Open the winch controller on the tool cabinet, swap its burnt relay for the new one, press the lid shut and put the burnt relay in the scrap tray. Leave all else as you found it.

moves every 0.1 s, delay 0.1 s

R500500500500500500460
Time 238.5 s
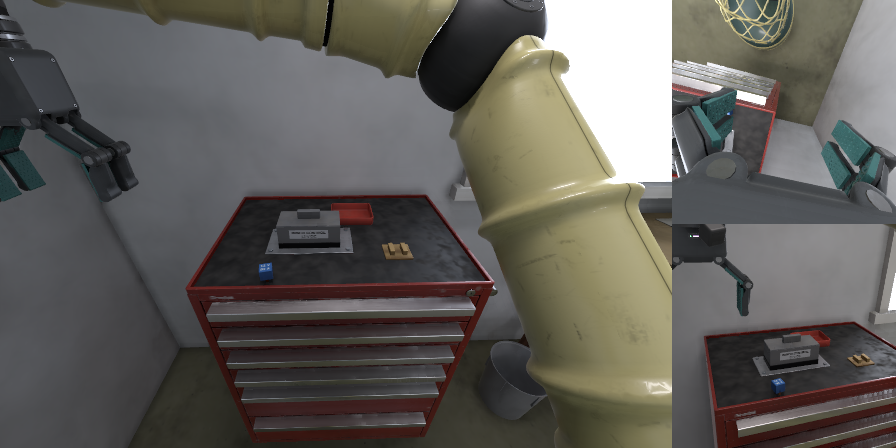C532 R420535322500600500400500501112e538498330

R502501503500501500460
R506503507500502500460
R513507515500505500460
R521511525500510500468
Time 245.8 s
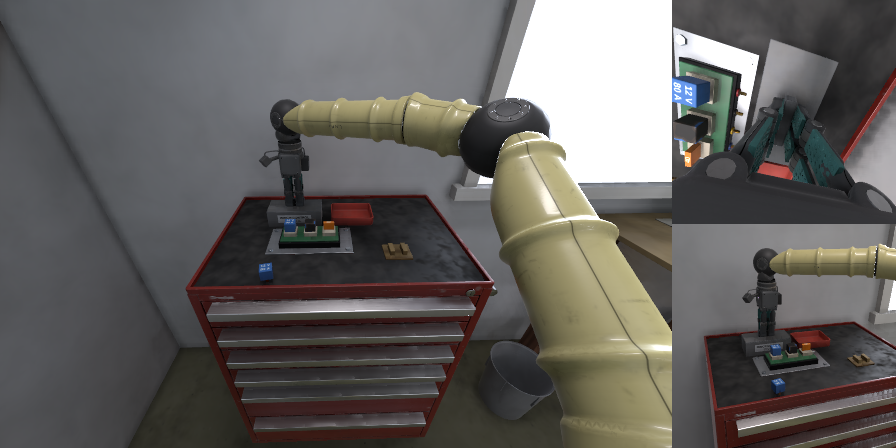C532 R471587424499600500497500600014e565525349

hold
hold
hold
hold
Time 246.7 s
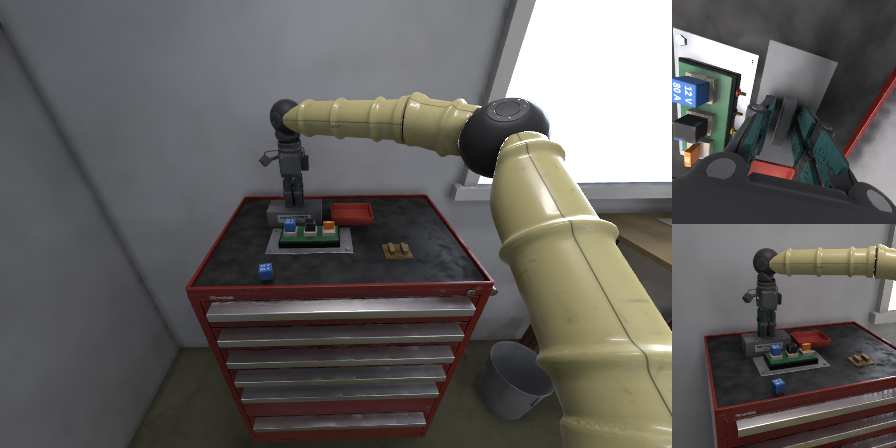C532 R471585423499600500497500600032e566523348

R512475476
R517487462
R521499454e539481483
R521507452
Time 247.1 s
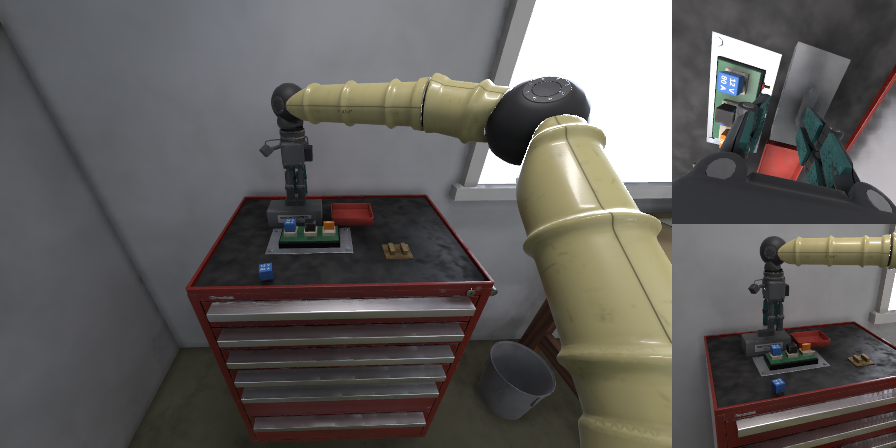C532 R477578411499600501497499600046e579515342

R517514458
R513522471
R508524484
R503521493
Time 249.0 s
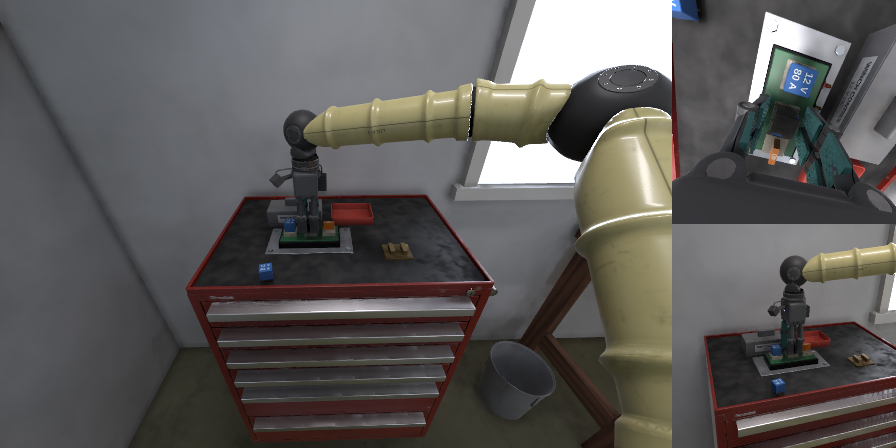C532 R485589395499600500497500600030e590515339

R500501500500500500470
hold
R500500499
R500496499
R500489499
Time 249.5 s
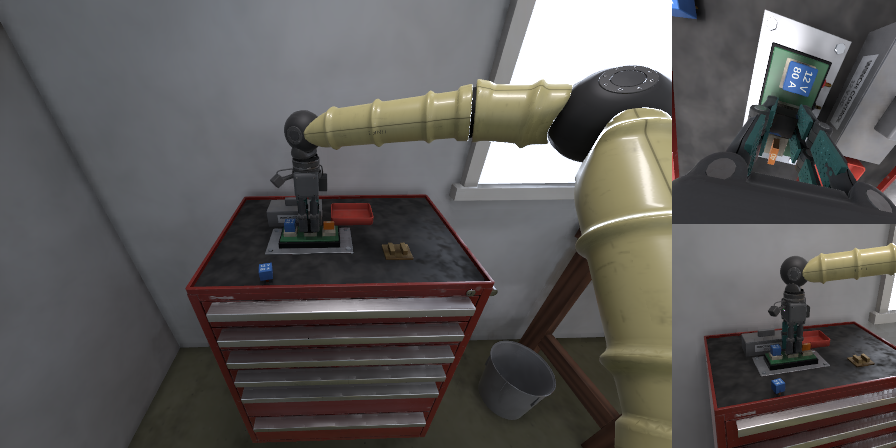C532 R485589394499600500497500600027e591515339

R500480499
R501472499
R501476499
R500486500
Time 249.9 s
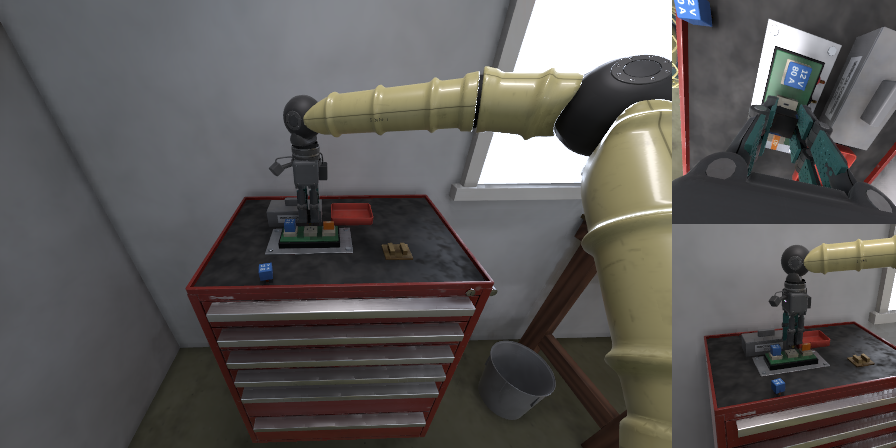C532 R485580395499600500497500600027e591512337

R500493501
hold
R499499499
hold
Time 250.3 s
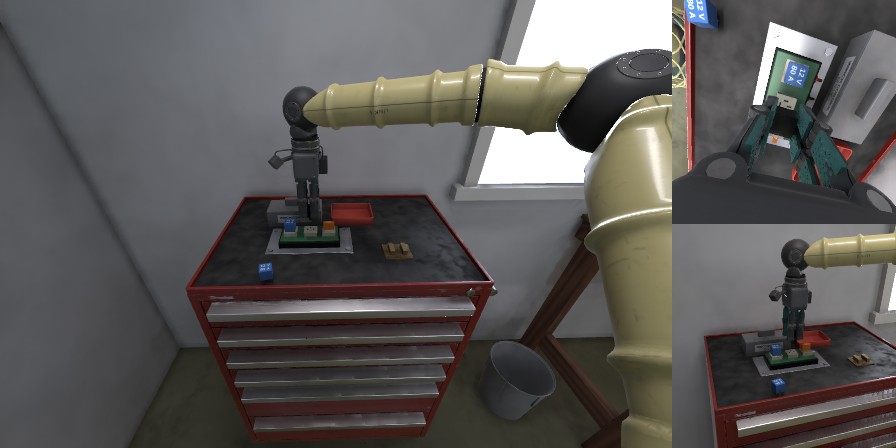C532 R485578395499600500497500600027e590511337

hold
hold
R500501494
R500504486
R501507474
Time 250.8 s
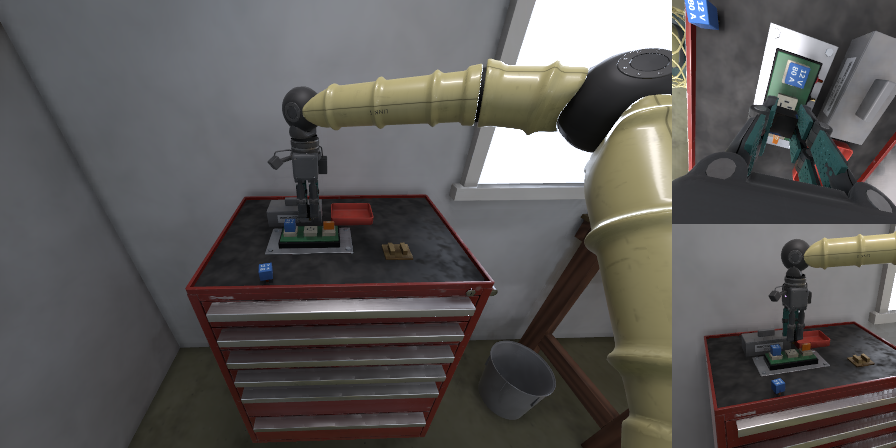C532 R485579393499600500497500600027e591511336

R502511463
R503517457
R504523456
R503527465
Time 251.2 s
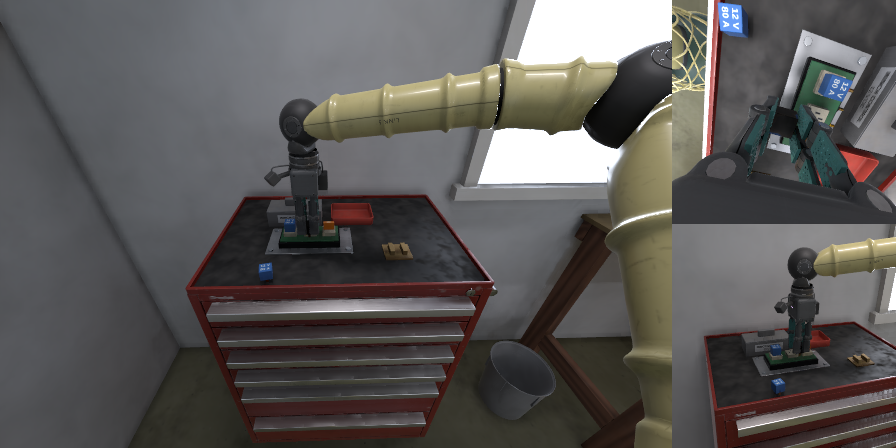C532 R486585376499600501497499600027e597509332

R502529477
R501524488
R500517496
R500507499
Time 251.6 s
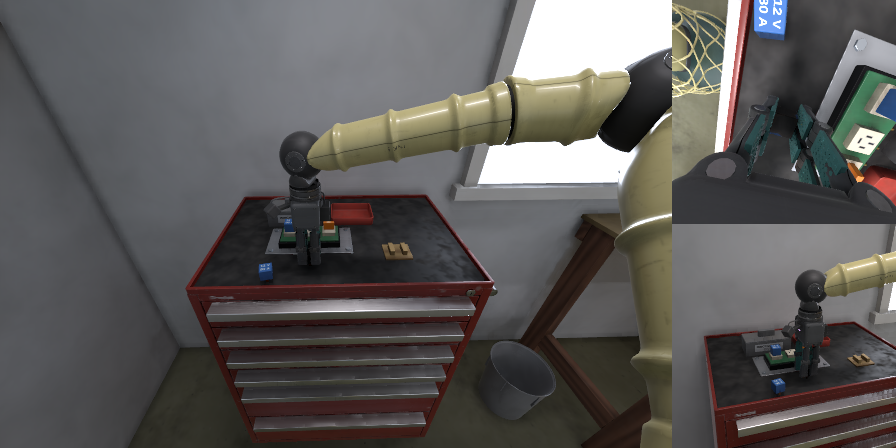C532 R487596368499600500497500600027e599511333

hold
hold
R499504500500500499515
hold
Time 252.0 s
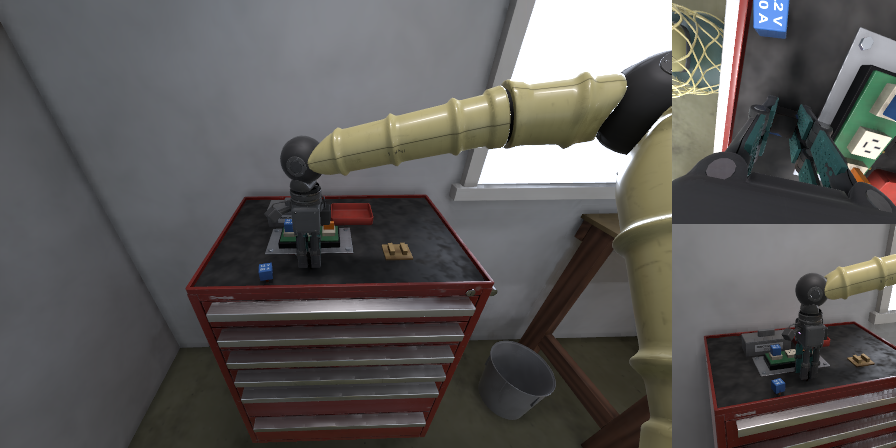C532 R487597368500600500497500600029e599511333

R499503500500500500500
hold
R501498499
R500493500
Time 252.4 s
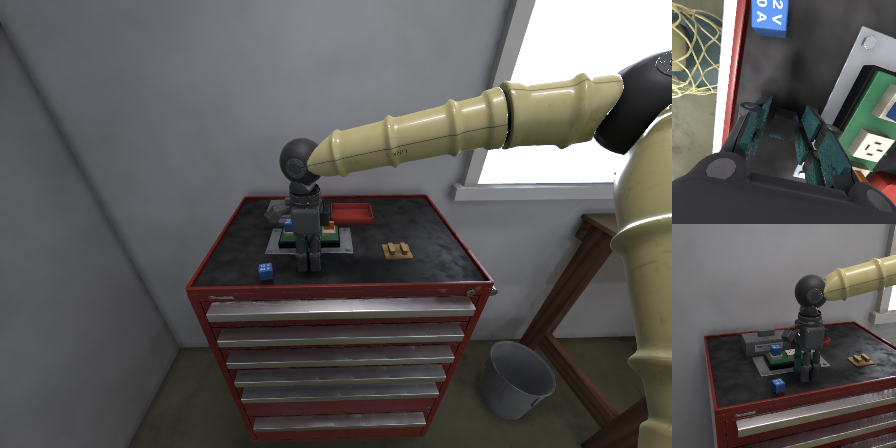C532 R487597368500600500497500600042e599511333

R499486500500500500514
R495481498500499500500
R489479495500497500500
R475485488500494500500
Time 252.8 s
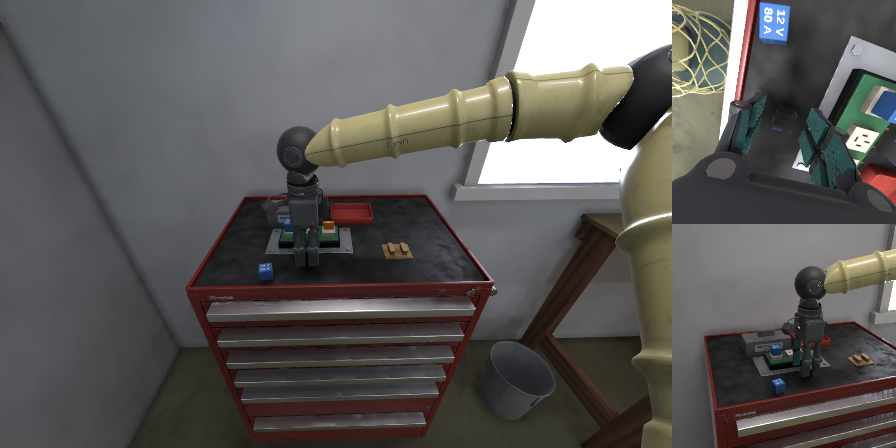C532 R485590367499600500495500600056e597508332

R462492481500491500500
R456496479500489499500
R459497480500490500500
R472501486500493501500
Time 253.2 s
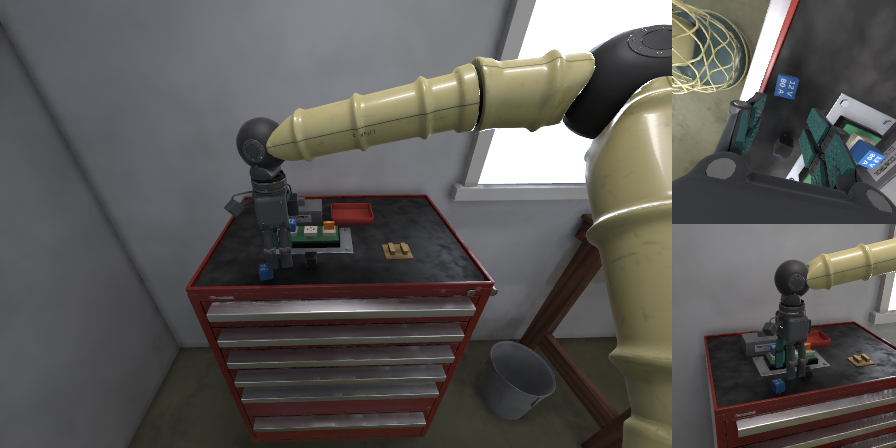C532 R468587358500600500480500598056e583506335

R485505493
R494505498500499500500
hold
hold
